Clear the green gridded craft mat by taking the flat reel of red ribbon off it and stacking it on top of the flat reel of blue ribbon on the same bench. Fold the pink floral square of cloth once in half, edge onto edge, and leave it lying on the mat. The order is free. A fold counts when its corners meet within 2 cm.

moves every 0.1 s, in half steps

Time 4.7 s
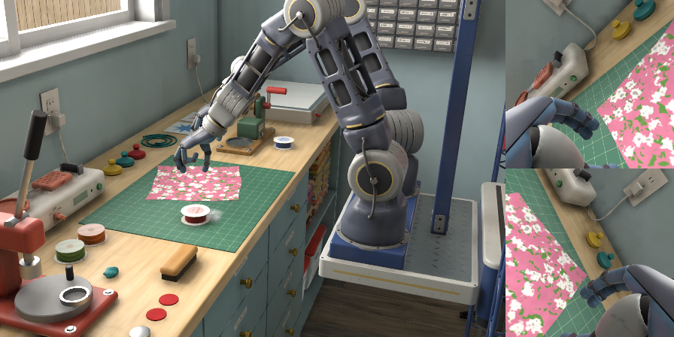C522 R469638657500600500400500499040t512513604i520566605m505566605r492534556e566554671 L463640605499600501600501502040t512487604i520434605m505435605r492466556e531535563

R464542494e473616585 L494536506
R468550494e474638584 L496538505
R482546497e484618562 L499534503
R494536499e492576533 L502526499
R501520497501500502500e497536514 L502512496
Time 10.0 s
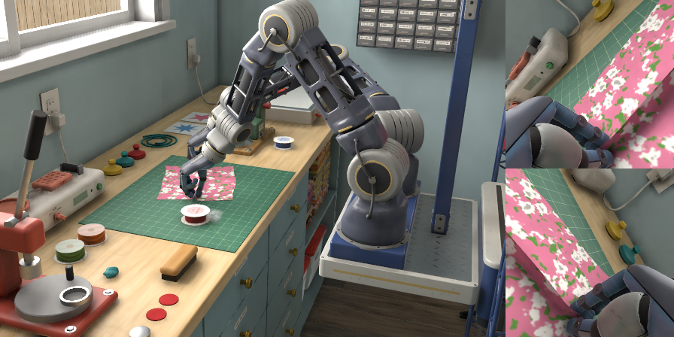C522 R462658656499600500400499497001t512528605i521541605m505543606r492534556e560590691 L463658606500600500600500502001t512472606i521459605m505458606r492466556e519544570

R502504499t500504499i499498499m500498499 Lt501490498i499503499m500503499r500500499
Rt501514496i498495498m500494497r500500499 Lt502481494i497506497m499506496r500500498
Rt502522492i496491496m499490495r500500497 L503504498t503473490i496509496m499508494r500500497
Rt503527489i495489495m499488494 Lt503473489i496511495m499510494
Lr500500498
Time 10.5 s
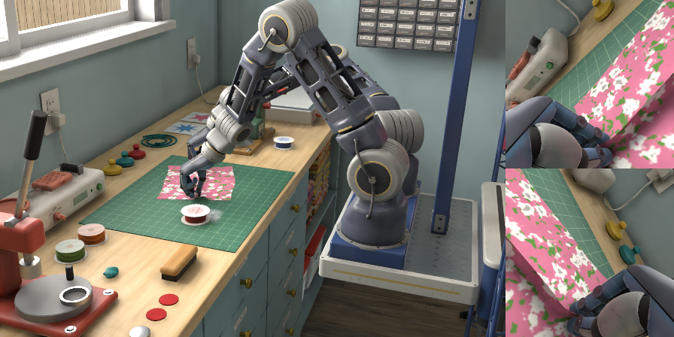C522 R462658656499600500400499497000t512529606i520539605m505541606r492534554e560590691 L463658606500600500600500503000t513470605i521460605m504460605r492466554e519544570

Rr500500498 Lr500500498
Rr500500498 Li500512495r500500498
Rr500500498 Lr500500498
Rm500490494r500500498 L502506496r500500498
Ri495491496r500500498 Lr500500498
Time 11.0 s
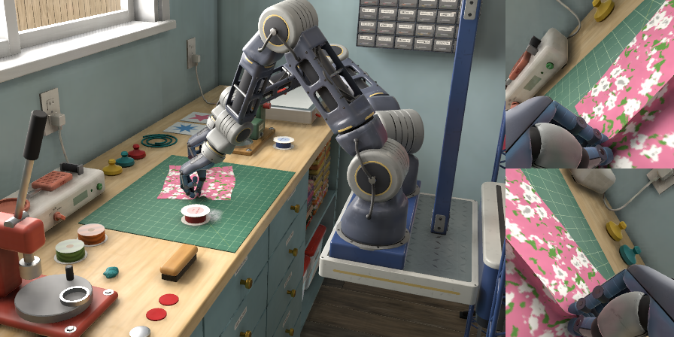C522 R462658656499600500400499497000t512530605i521538604m504540605r492534551e560590691 L463658606500600500600501502000t514470606i519460605m505461604r492466550e519544570

Rr500500498 Lr500500498
Rr500501498e503512505 Lr500499498
Ri496489495r500501498
R505500504 L505500497r500499499
R509488504r500501499 L510488496r500499499
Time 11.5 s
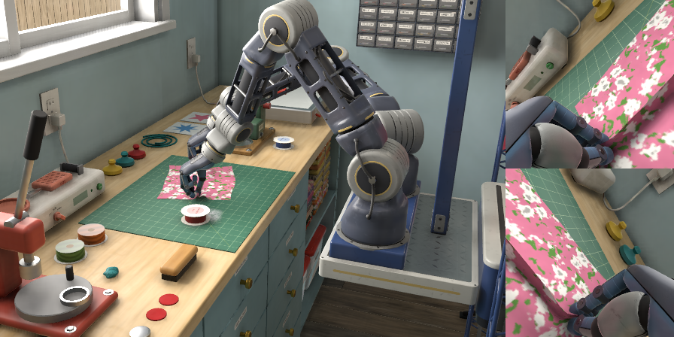C522 R462658656499600500400499497000t512530605i521538604m506540605r492535548e560591692 L463658606500600500600500503000t514470605i520460605m505461604r492465548e519544570

R517468501i495491495 L515468498
R525446499r500501499 L525446499r500499499
R532434499 L534436498
R539430499 L538432497
R545432501 L543432497
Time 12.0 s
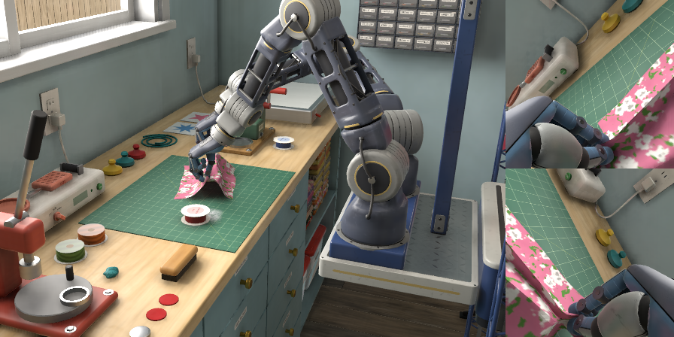C522 R469644656499600500400499498000t512530605i521538604m506540605r492536547e569582691 L470644606499600500600501502000t514470605i520460605m505462604r492464547e532536565

R551436499 L552436496
R557440498 L557442498
R563446499e567476499 L562448497
R568454500 L567454499
R571462501 L572464498
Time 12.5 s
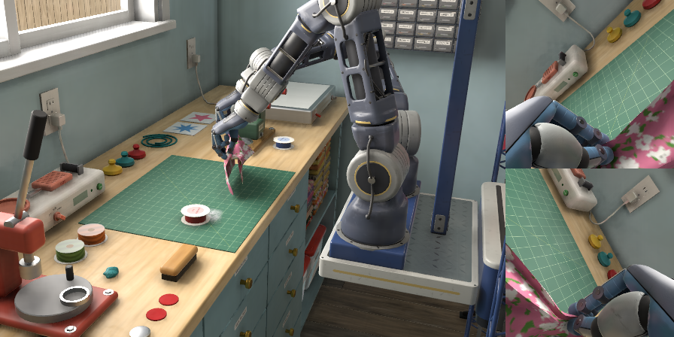C522 R483631656499600500400499498000t512530605i521538604m506540605r492536547e586573690 L483631606499600500600501502000t515470605i520460605m505462604r492464547e551528558

R571470501 L571472496
R567478499 L567480499
R560488498e559504497 L557490498
R547500499 L544502499
R526512500 L524512497
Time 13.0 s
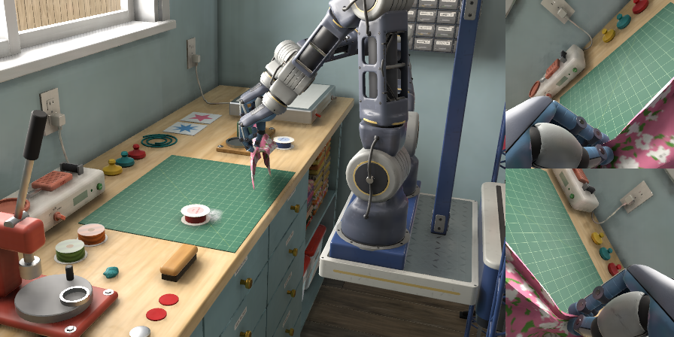C522 R501625656499600500400499498000t512530605i521538604m506540605r492536547e602571688 L501626606499600499600501502000t515470605i520460605m505462604r492464547e564526554

R500520500 L501520497
R478528499 L478528499
R461534498 L460534496
R450538498 L449538496
R445538499e434522515 L442540498
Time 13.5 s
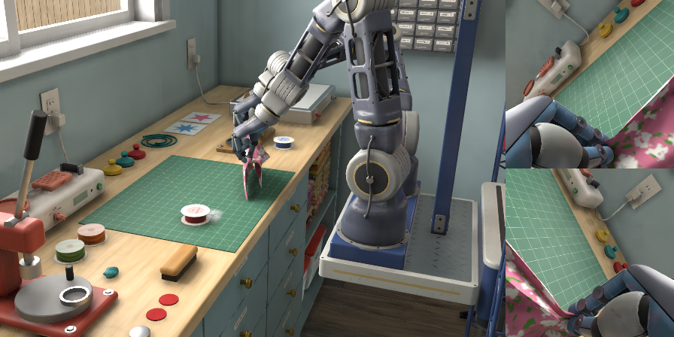C522 R494634656499600500400499497000t512530605i521538604m506540605r492536547e594573690 L495634606500600499600500502000t515470605i520460605m505462604r492464547e553528559

R443538500 L441540496
R442540498 L441540496
R442540498 L439540496
R441538499 L437540497
R441538499 L439540496
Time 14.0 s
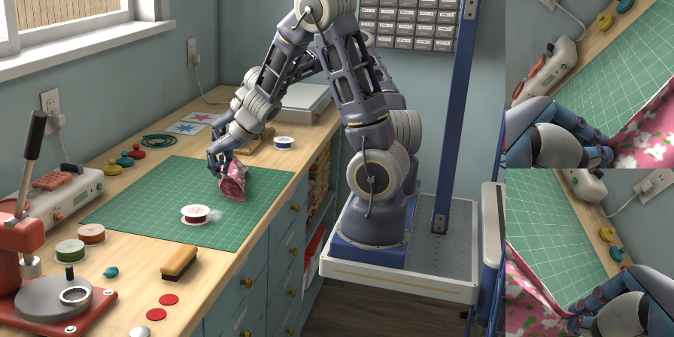C522 R478645655500600500400500498000t512530605i521538604m506540605r492536547e576580692 L478645606500600499600500502000t515470605i520460605m505462604r492464547e535534565

R443538500 L441540496
R450536498 L446536496
R458530497 L453532496
R467524499e467532499 L463526497
R476518499e475532501 L473518498
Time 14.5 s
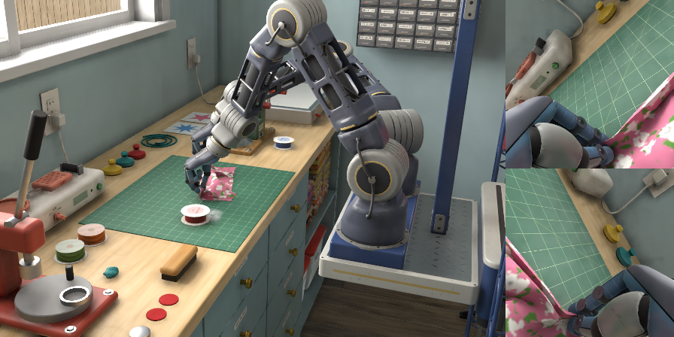C522 R464654655500600500400500498000t512530605i521538604m506540605r492536547e562588692 L465654605500600499600500502000t515470605i520460605m505462604r492464547e523541568

R486510499e484520501 L482512497
R493502500e491512501 L491506496
Re498506501
hold
hold
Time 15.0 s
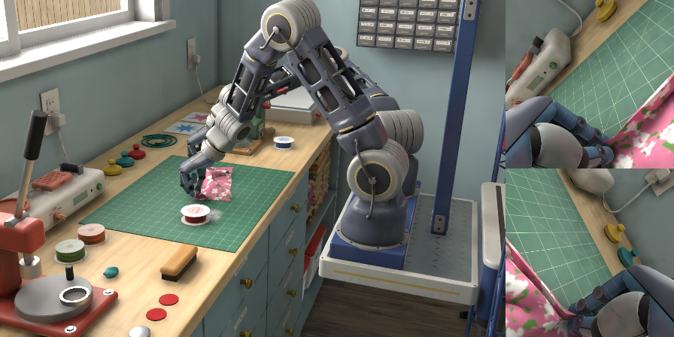C522 R462656655499600500400499498000t512530605i521538604m506540605r492536547e560591692 L463656605500600499600500502000t515470605i520460605m505462604r492464547e520543569

R506488499 L503486498
R511474498 L508472498
R516458499 L515456498
R522444501 L521446499
R532438502 L529438498
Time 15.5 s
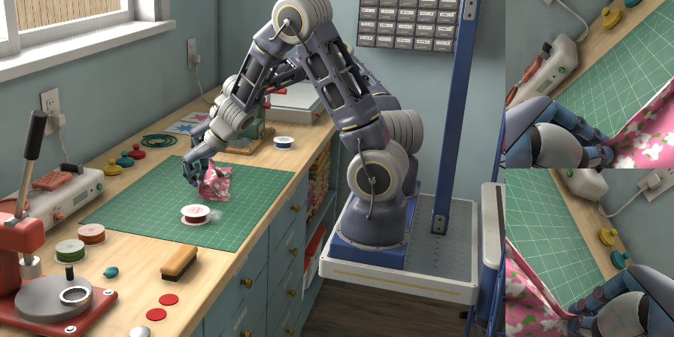C522 R465648655499600500400499498000t512530605i521538604m506540605r492536547e564586691 L465648605500600500600500502000t515469605i520460605m505462604r492464547e527538566

R540436501 L541438498
R549440500 L550440497
R557444500 L557446498
R564450501 L563452499
R569454502e571480501 L568456500
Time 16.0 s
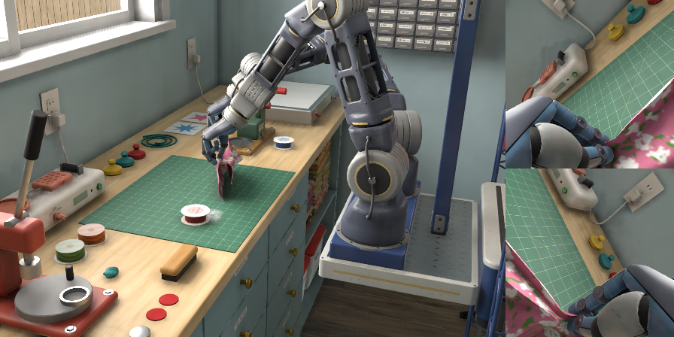C522 R478633655499600500400499498000t512530605i521538604m506540605r492536547e579576690 L479633605499600500600501502000t515469605i520460605m505462604r492464547e545530560

R572462503 L572464498
R574472502 L572472498
R568480500 L567480499
R559484501 L560486498
R548490501e547506499 L547492497
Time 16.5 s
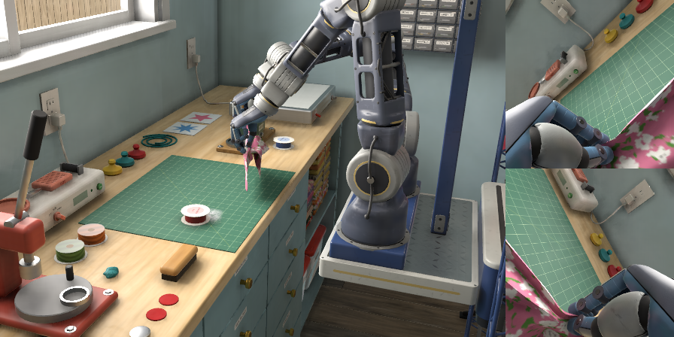C522 R496626656499600500400499498000t512530605i521538604m506540605r492536547e598572689 L497626605499600500600501502000t515469605i520460605m505462604r492464547e561526555

R535494500 L534496498
R519498500 L518498498
hold
hold
L501500497
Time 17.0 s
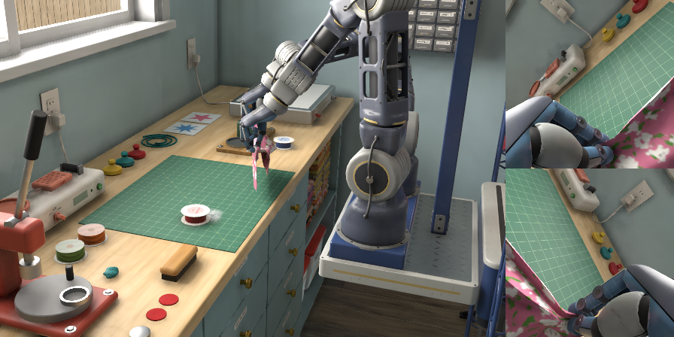C522 R501626656499600500400499498000t512530605i521538604m506540605r492536547e602573689 L501625606500600499600500502000t515469605i520460605m505462604r492464547e564526554

hold
hold
hold
hold
hold
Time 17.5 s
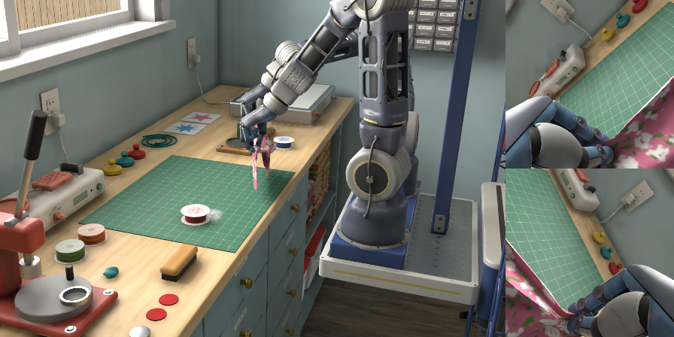C522 R501626656499600500400499498000t512530605i521538604m506540605r492536547e602573689 L501626606500600499600500502000t515469605i520460605m505462604r492464547e564526554

hold
hold
hold
hold
hold
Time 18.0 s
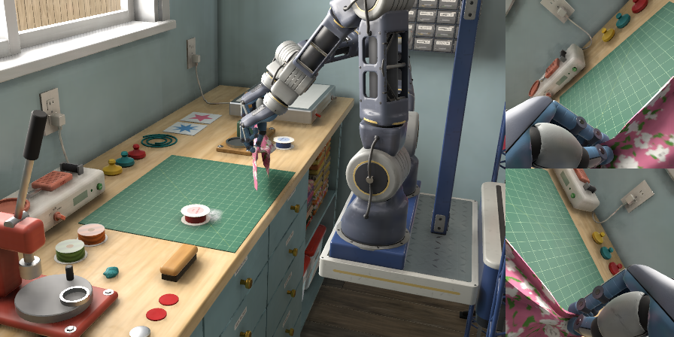C522 R501626656499600500400499498000t512530605i521538604m506540605r492536547e602573689 L501626606500600499600500502000t515469605i520460605m505462604r492464547e564526554

hold
hold
hold
hold
hold
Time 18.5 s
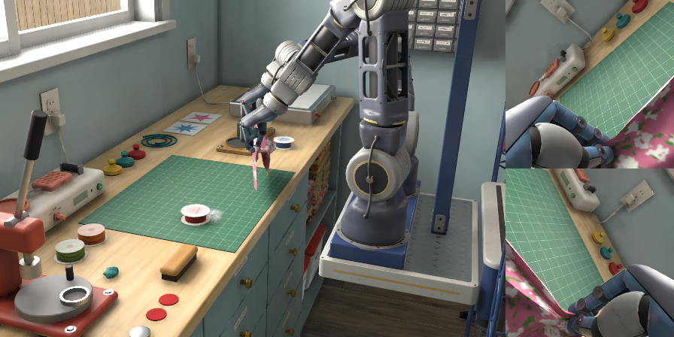C522 R501626656499600500400499498000t512530605i521538604m506540605r492536547e602573689 L501626606500600499600500502000t515469605i520460605m505462604r492464547e564526554

hold
hold
R501498502 L500498496
R502498503 L501498494
R502498503 L500500493
R500498504 L500500493
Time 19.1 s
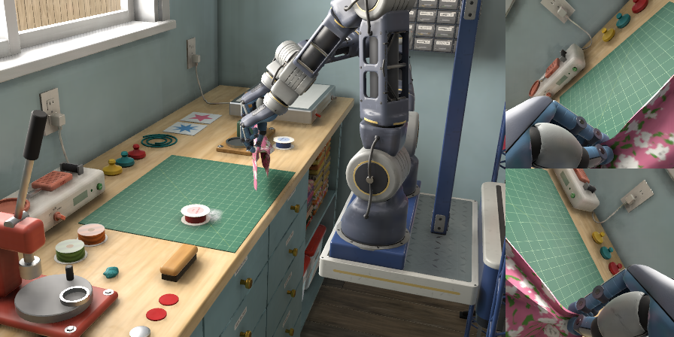C522 R501626656499600500400499497000t512530605i521539604m506540605r492536547e602573689 L501625605500600500600500502000t515469605i520459605m505462604r492464547e564526553

R500498504
R502498503
hold
hold
hold
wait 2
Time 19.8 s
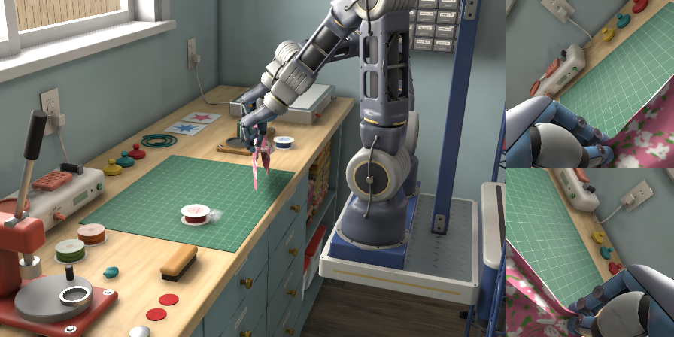C522 R501626656499600500400499498000t512530605i522539604m506540605r492536547e602573689 L501625605500600500600500502000t515469605i520459605m505462604r492464547e564526553

Re503488493
Re506458475
Re507434458
Re504430449
Re501434448
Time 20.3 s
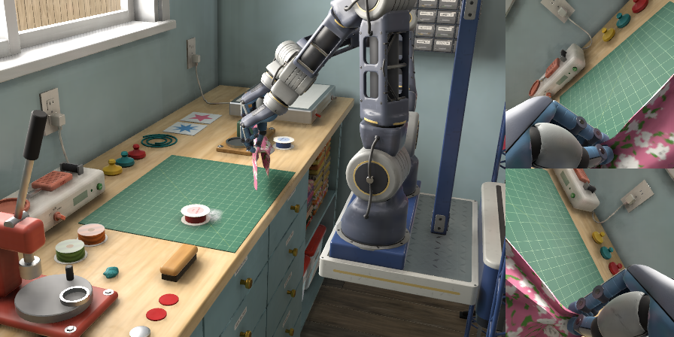C522 R501626656499600500400499497000t512530605i522539604m506540605r492536547e603561681 L501625605500600500600500502000t515469605i520459605m505462604r492464547e564526553

Re496438448
Re494442448
Re490450450
Re489458452
Re489462455
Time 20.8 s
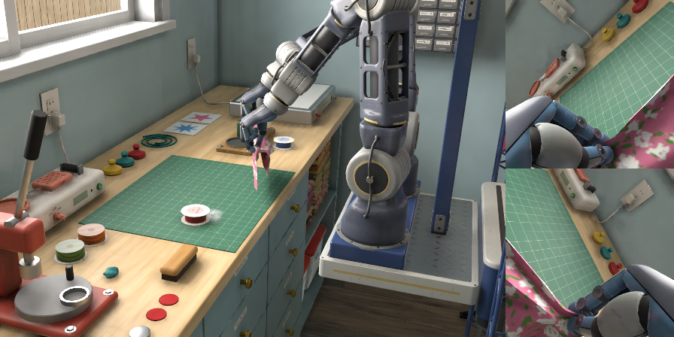C522 R501626656499600500400499497000t512530605i522539604m506540605r492536547e601547667 L501625605500600500600500502000t515469605i520459605m505462604r492464547e564526553

Re488468461
Re488472465
Re487478468
Re488480470
Re489484474
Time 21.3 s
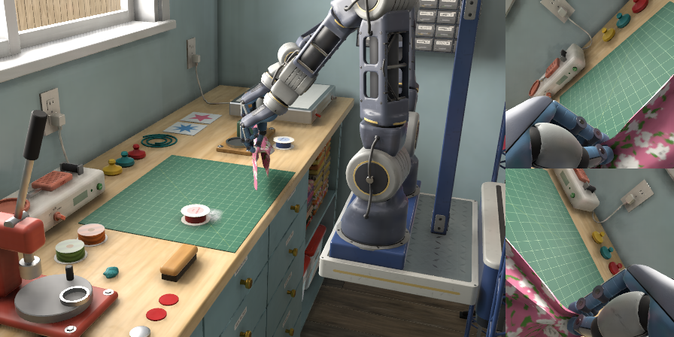C522 R501626656499600500400499498000t512530605i522539604m506540605r492536547e597539657 L501625605500600500600500502000t515469605i520459605m505462604r492464547e564526553

Re490486476
Re490486476
Re489488479
R499498503500500504500e493492485 L497500495499498503500
R496498500499500514500e504500500 L491502496498498508500
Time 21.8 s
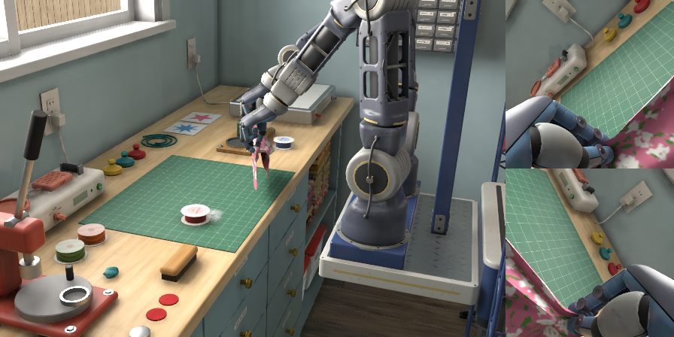C522 R500626656498600500400498498000t512530605i522539604m506540605r492536547e595535651 L501625605499600500600501503000t515469605i520459605m505462604r492464547e564526554

R490498499501500525500 L485502498499500514500
R486498499501500532500t503526489 L483500499500500519500
R483498499500498538500 L480500498500500523500
R483500499500498538500 L480500498499500524500
R483500499500500538500 L481500500500502523500
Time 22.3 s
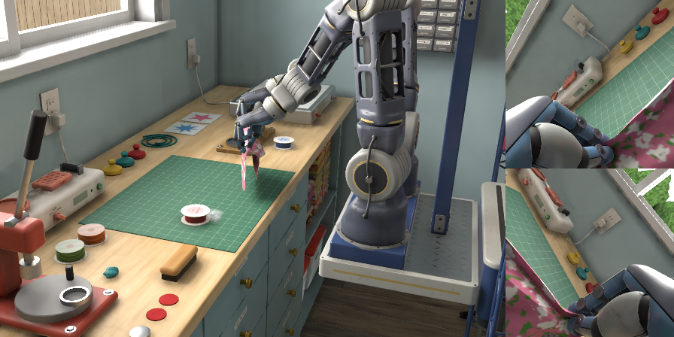C522 R494626655467594500406467497000t512530605i521538604m506540605r492536547e598540658 L495626605480598499598520503000t515469605i520460605m505462604r492464547e560526556

R483500499498500539500 L481500500500502523500
R483500499498500539500 L480500498500500523500
R484500501501500539500 L480500498500500523500
R483502499501500539500 L480500498500500523500
R483502499500500538500 L481500500499500522500
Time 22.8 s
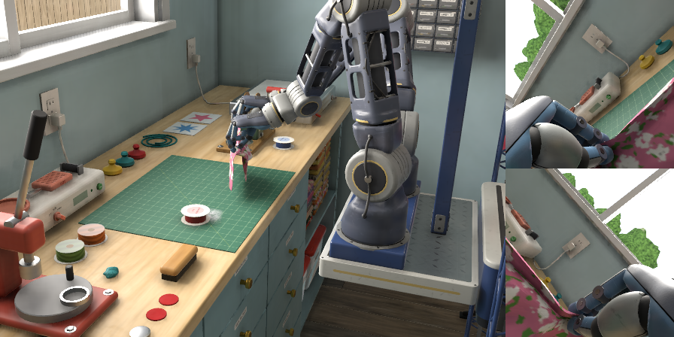C522 R488626655436577499423436497000t512530605i521538604m506540605r492536547e598552674 L489626605460592499592540503000t515469605i520460605m505462604r492464547e554528560

R484502501499500533500 L483500499499500522500
R487500501499500529500 L485502498500500519500
R490500499499500522500 L490500499501500513500
R497500499500500512500
L499500498
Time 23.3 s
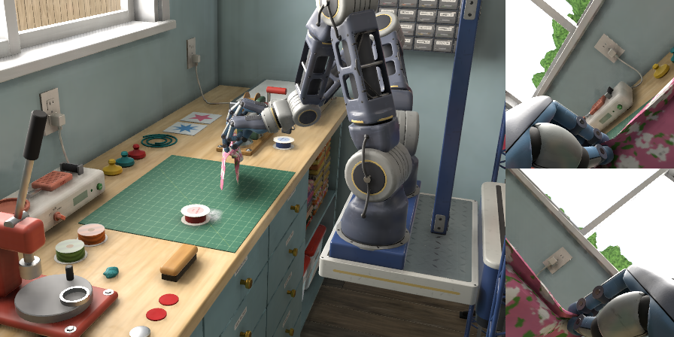C522 R485626655423564499436423498000t512530605i521538604m506540605r492536547e596566686 L485626605450586499586550503000t515469605i520460605m505462604r492464547e548530564

hold
hold
hold
hold
hold
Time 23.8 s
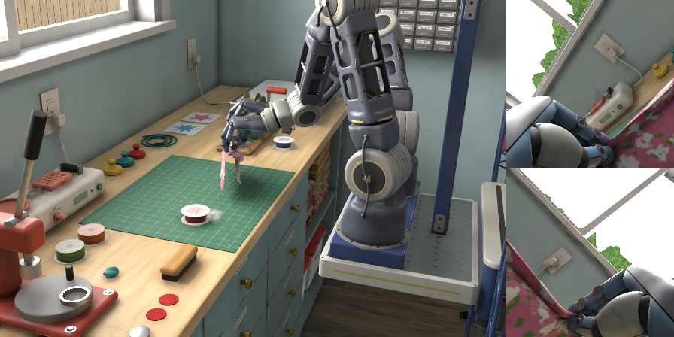C522 R485626655423564499436423498000t512530605i521538604m506540605r492536547e596566686 L485626605450586499586550503000t515469605i520460605m505462604r492464547e548530564

hold
hold
hold
hold
hold
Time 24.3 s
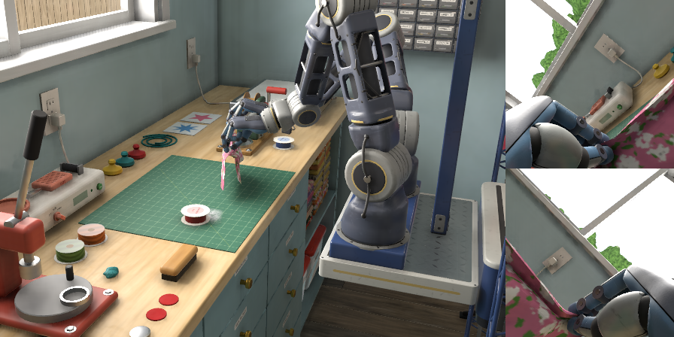C522 R485626655423564499436423498000t512530605i521538604m506540605r492536547e596566686 L485626605450586499586550503000t515469605i520460605m505462604r492464547e548530564

hold
hold
hold
hold
hold
